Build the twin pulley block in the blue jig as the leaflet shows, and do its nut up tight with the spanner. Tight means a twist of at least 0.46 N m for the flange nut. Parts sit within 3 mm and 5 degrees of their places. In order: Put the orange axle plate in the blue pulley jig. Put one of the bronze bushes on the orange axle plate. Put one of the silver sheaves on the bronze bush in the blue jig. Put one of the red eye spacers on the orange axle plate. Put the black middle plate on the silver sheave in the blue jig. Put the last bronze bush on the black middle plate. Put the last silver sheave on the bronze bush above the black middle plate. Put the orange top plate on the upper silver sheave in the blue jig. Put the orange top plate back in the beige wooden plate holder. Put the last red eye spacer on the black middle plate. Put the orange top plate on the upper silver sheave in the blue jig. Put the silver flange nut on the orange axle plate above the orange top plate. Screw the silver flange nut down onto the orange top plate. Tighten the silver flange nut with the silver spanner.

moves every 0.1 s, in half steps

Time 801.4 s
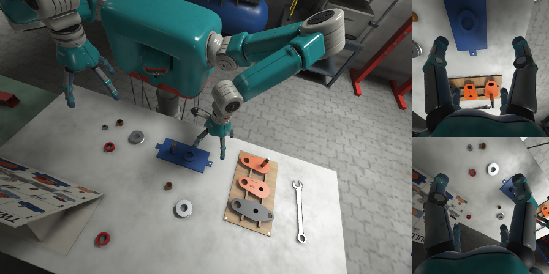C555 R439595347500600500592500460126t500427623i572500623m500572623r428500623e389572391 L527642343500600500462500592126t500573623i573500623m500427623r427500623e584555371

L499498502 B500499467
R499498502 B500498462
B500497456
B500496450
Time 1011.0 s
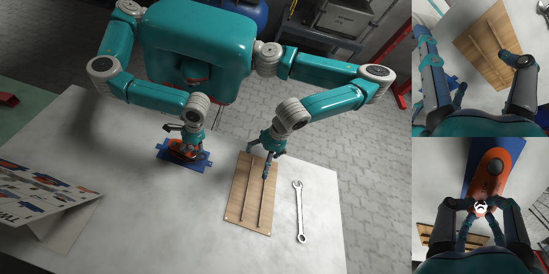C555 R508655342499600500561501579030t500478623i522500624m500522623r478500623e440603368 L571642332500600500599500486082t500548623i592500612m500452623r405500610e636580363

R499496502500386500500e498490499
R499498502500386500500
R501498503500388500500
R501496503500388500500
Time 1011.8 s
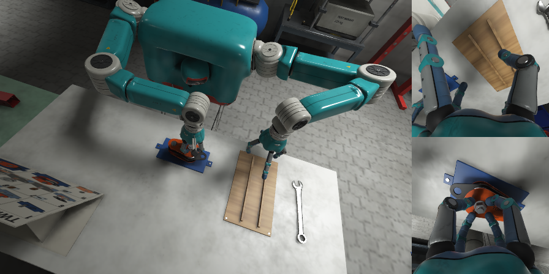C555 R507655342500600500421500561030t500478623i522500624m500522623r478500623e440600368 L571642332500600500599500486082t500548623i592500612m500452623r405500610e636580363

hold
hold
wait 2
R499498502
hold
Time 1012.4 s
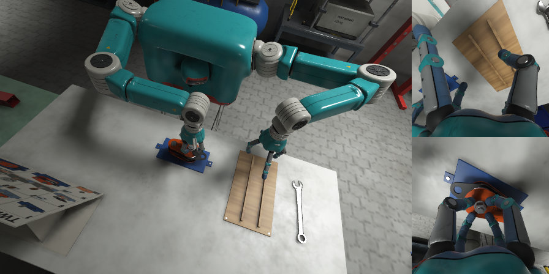C555 R507655342500600500420500560030t500478623i522500624m500522623r478500623e440600368 L571642332500600500599500486082t500548623i592500612m500452623r405500610e636580363

hold
hold
R501498503500506500500t500504500i494500500m500495500r505500500
R501498503500514500500
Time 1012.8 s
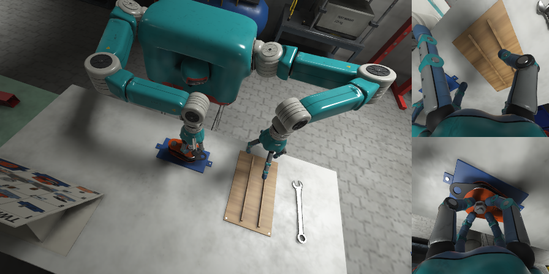C555 R507655342500600500422500563027t500480623i520500624m500520623r480500623e440600368 L571642332500600500599500486082t500548623i592500612m500452623r405500610e636580363

R500496500500530500500t500504501i494500500m500494500r505500500
R502496501500548500500t500504501i494500500m500494500r505500500
R502496501500574500500t500505500i494500500m500494500r505500500
R502496501498596499500t500506500i494500500m500499500r505500500
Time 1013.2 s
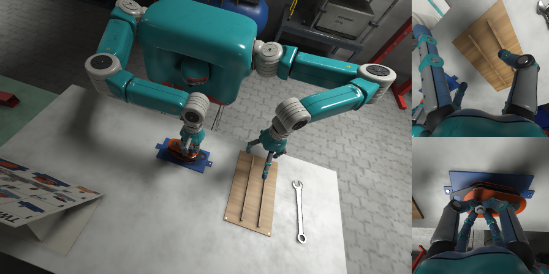C555 R507655342500600500457500590018t500485624i515500625m500516624r484500624e440601368 L571642332500600500599500486082t500548623i592500612m500452623r405500610e636580363

R500496500500606500500t500502499i496500498m500497498r502500499
R500496500500610500500t500506497i488500494m500489495r510500495e500500500
R502498501500610500500t500510494i481500489m500481490r518500490
R502496501500610500500t500513492i477500486m500477487r522500487
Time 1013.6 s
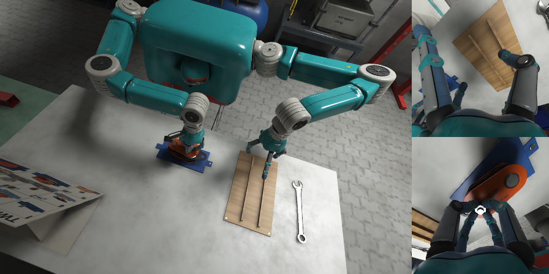C555 R507655342500600500537500593015t500486623i514500624m500515624r485500623e440602368 L571642332500600500599500486082t500548623i592500612m500452623r405500610e636580363

R502496501500610500500
R502496501500608500500m500479488r520500488
R502496501500608500500i478500487
R502496501500610500500e500500500
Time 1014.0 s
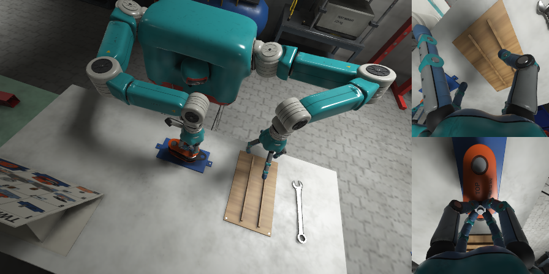C555 R508655342500600500593500536014t500487623i514500624m500514623r486500623e440604368 L571642332500600500599500486082t500548623i592500612m500452623r405500610e636580363

R502496501500610500500
R500496500500610500500
R500496500500610500500
R502496501500610500500
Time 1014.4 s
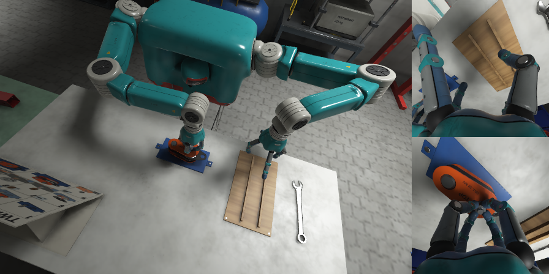C555 R508655342500600500589500455014t500487623i514500624m500514623r486500623e440605368 L571642332500600500599500486082t500548623i592500612m500452623r405500610e636581363

R502496501500610500500
R500496500500608500500e499506502
R500496500500608500500
R500496500500610500500
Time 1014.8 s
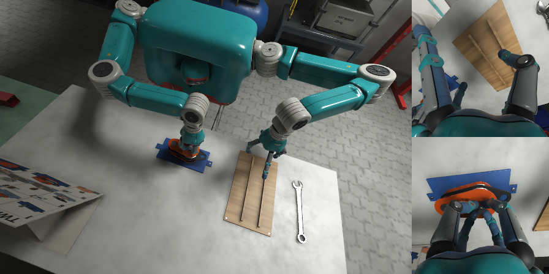C555 R508655341500600500527500404014t500486623i514500624m500514623r486500623e440607368 L571642332500600500599500486082t500548623i592500612m500452623r405500610e636580363

R502496501500610500500
R501496503500610500500e503504499
R500496500500610500500
R500496500500610500500
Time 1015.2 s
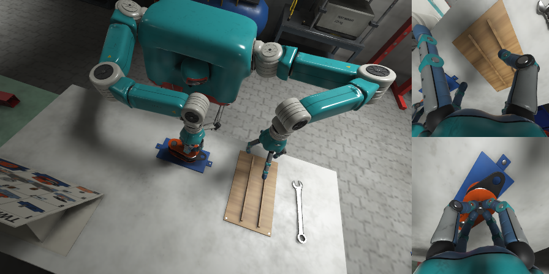C555 R508655341501600500447500415014t500487623i514500624m500514623r486500623e440609369 L571642332500600500599500486082t500548623i592500612m500452623r405500610e636580363

R499496502500610500500
R501496503500610500500
R499496502500610500500t500512494i478501486r520501488
R501496503500602500500
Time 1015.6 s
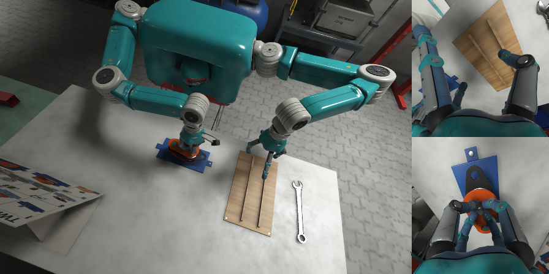C555 R507656341501600500402501481014t500486623i514500624m500514623r486500623e441613369 L571642332500600500599500486082t500548623i592500612m500452623r405500610e636580363

R501496503500562500500e500500500
R501496503500522500500
hold
hold
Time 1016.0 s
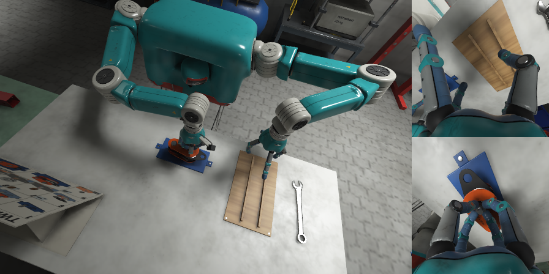C555 R507656341500600500400500500014t500486623i514500624m500514623r486500623e441613369 L571642332500600500599500486082t500548623i592500612m500452623r405500610e636580363

R502496501500494500500t500509496i483501491m500484492r516501492
R502496501500480500500t500503499i494500498m500494498r506500498
R501496503500444500500t500499500i501500500m500501500r499500500
R501496503500408500500t500498500i502500500m500502500r498500500
